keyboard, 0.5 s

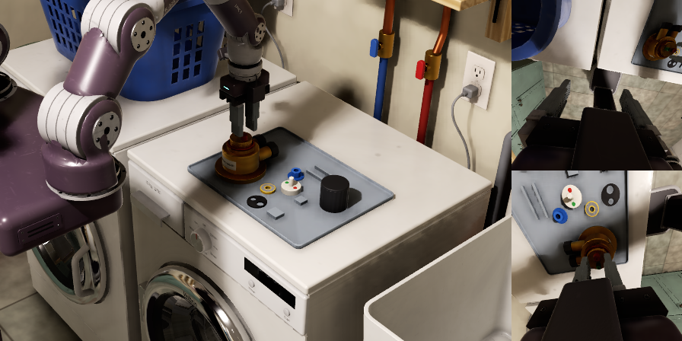R -6 912 1536, 0 100 0, -76 0 -65, 28. L -241 740 1665, 0 100 0, 65 0 -76, 94. Base. Camera 1031, 1 55 83, 100 -2 0

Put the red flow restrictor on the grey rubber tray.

R> f14 e1
